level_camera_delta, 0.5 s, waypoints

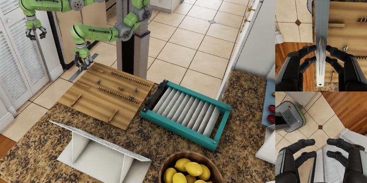R -668 940 1400, 0 100 0, -91 0 -41, 27, tips 18 -21 130, 18 22 131, -18 22 131, -18 -21 131. L -306 958 1134, 0 100 0, 90 0 -43, 22, tips 18 19 145, 18 -19 145, -18 -19 146, -18 19 146. Base. Camera 1053, 2 72 69, 100 -3 0

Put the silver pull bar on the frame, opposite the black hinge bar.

R500500500500500500499t500500500i500500500m500500500r500500500 L501469500500500500485t500482492i500527488m500528487r500472487 B500500500
